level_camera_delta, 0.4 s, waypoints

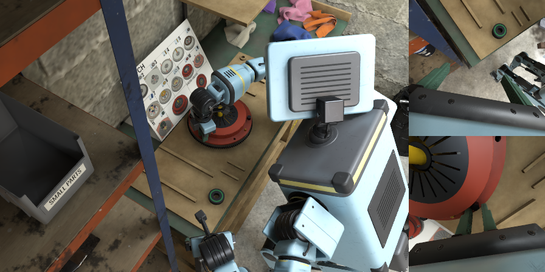R -5 1165 811, 0 100 0, 46 0 -89, 21. L 11 1083 381, -9 88 47, 98 0 19, 110. Base. Camera 1237, 0 82 57, 100 0 0

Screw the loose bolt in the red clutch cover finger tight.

R502501498500448500500 L500500500 B500500500
